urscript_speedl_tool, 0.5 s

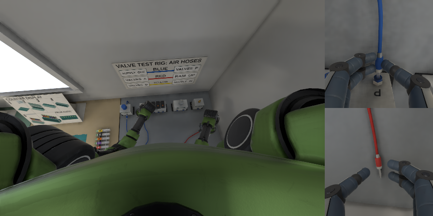R 341 904 155, -2 100 4, -39 -4 92, 30, tips 0 -24 145, 12 23 147, -12 23 146. L -164 922 271, 0 100 0, -100 1 -6, 7, tips 0 12 144, 12 -12 146, -12 -11 146. Base. Head -5 69. Camera 1819, 0 93 36, 100 0 0

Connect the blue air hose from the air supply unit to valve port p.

speedl(in_tool([0.000, 0.000, 0.000, 0.00, 0.00, 0.00]), a=5) # right
rq_move(195) # right
set_thumb([0.000, 0.000, 0.000]) # right
set_index([0.000, 0.000, 0.000]) # right
set_middle([0.000, 0.000, 0.000]) # right
speedl(in_tool([-0.003, 0.002, -0.001, 0.00, 0.00, 0.00]), a=5) # left
rq_move(225) # left
set_thumb([0.000, 0.043, 0.018]) # left
set_index([0.000, -0.040, 0.016]) # left
set_middle([0.000, -0.042, 0.017]) # left
set_base([-0.001, 0.000, 0.001])
set_head([0.00, 0.00])
